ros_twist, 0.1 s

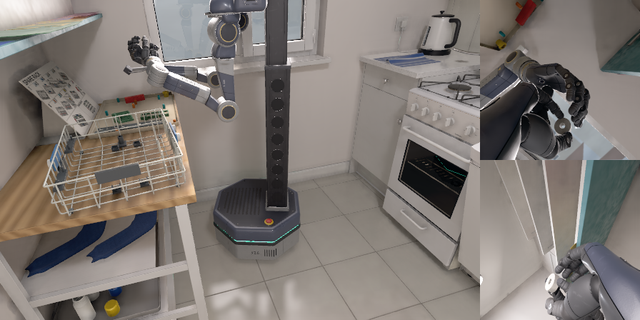R 439 111 1162, -64 62 46, 77 44 47, 40, tips 15 19 124, 21 74 125, 4 74 125, -12 75 121, -28 77 109. L 436 117 1165, 19 -58 79, -46 66 60, 12, tips 16 -28 124, 15 -66 125, 7 -44 66, -10 -42 58, -21 -41 53. Base. Camera -108 1380 1328, 12 -86 -50, -99 -10 -6

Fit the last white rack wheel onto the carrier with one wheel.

right_twist: {linear: {x: 0.007, y: -0.004, z: 0.004}, angular: {x: 0.00, y: 0.00, z: 0.00}}
right_gripper: {position: 0.039}
right_thumb: {thumb_x: -0.002, thumb_y: 0.012, thumb_z: -0.001}
right_index: {index_x: 0.000, index_y: -0.024, index_z: 0.000}
right_middle: {middle_x: 0.000, middle_y: -0.020, middle_z: 0.000}
right_ring: {ring_x: 0.000, ring_y: -0.019, ring_z: 0.000}
right_little: {little_x: 0.000, little_y: -0.019, little_z: 0.000}
left_twist: {linear: {x: 0.000, y: 0.000, z: 0.000}, angular: {x: 0.00, y: 0.00, z: 0.00}}
left_gripper: {position: 0.000}
left_thumb: {thumb_x: 0.000, thumb_y: 0.000, thumb_z: 0.000}
left_index: {index_x: 0.000, index_y: 0.000, index_z: 0.000}
left_middle: {middle_x: 0.000, middle_y: 0.000, middle_z: 0.000}
left_ring: {ring_x: 0.000, ring_y: 0.000, ring_z: 0.000}
left_little: {little_x: 0.000, little_y: 0.000, little_z: 0.000}
cmd_vel: {linear: {x: 0.000, y: 0.000}, angular: {z: 0.00}}
